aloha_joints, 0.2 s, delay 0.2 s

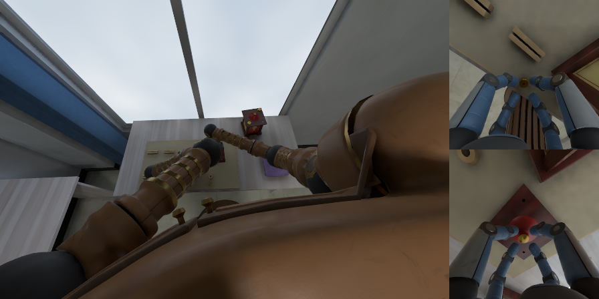R joints 43 28 -88 77 28 -79 53, 585 -119 806, 0 0 -100, 97 -24 0, 40, tips 0 -30 179, 30 0 179, 0 30 178, -29 0 179. L joints -53 60 139 97 -44 -53 82, 447 249 797, 0 0 -100, 91 -41 0, 38, tips 0 29 179, 29 0 179, 0 -28 179, -29 0 178. Torso joints 623. Camera 95 -23 1846, 41 -15 -90, -35 -94 0
[-0.927, 1.052, 2.435, 1.689, -0.773, -0.933, 1.440, 0.19, 0.000, 0.029, 0.179, 0.029, 0.000, 0.179, 0.000, -0.028, 0.179, -0.029, 0.000, 0.178, 0.757, 0.482, -1.544, 1.342, 0.487, -1.380, 0.930, 0.20, 0.000, -0.030, 0.179, 0.030, 0.000, 0.179, 0.000, 0.030, 0.178, -0.029, 0.000, 0.179, 0.623]

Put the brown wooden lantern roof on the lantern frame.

[-0.921, 1.036, 2.439, 1.656, -0.770, -0.916, 1.448, 0.19, 0.000, 0.029, 0.179, 0.029, 0.000, 0.179, 0.000, -0.029, 0.179, -0.029, 0.000, 0.179, 0.746, 0.482, -1.539, 1.328, 0.488, -1.370, 0.929, 0.21, 0.000, -0.030, 0.179, 0.030, 0.000, 0.178, 0.000, 0.030, 0.179, -0.030, 0.000, 0.179, 0.623]
